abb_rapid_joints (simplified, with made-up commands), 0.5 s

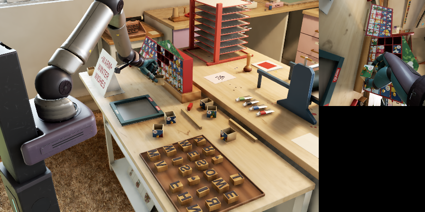R joints -12 54 19 91 57 -31 -106, 667 200 119, 43 -47 -77, 73 68 0, 25, tips 15 19 124, 15 73 126, 6 45 63, -11 42 56, -22 42 51. Torso joints 751. Base. Camera -316 -928 788, 58 65 -49, 74 -67 -3
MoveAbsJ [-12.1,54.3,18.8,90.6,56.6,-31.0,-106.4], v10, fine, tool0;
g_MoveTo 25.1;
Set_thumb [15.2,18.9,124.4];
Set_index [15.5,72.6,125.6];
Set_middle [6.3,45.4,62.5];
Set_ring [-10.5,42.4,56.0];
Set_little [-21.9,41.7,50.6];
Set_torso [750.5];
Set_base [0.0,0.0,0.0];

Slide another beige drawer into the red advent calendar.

MoveAbsJ [-16.5,59.6,19.0,77.6,56.1,-18.2,-118.2], v200, fine, tool0;
g_MoveTo 10.2;
Set_thumb [16.1,31.7,122.3];
Set_index [17.0,60.1,122.6];
Set_middle [6.3,44.6,63.0];
Set_ring [-10.7,42.6,55.8];
Set_little [-21.4,41.7,50.5];
